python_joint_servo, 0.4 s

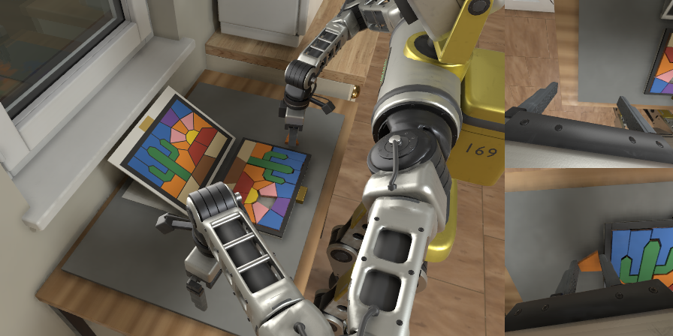R joints 50 52 -84 126 -125 84 65, 295 -176 49, 0 0 -100, -17 99 0, 38. L joints 57 90 -68 132 -98 82 33, 296 341 171, 1 0 -100, -18 -98 0, 110. Torso joints 473. Base. Camera 132 637 839, 22 -63 -75, -94 -33 0
right.servo_j([0.881, 0.913, -1.474, 2.202, -2.180, 1.459, 1.133])
right.gripper.move(0.038)
left.servo_j([0.991, 1.564, -1.183, 2.300, -1.705, 1.425, 0.567])
left.gripper.move(0.110)
torso.move(0.473)
base.move(0.000, 0.000, 0.000)

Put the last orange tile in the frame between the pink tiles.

right.servo_j([0.941, 0.740, -1.499, 2.175, -2.152, 1.545, 1.002])
right.gripper.move(0.035)
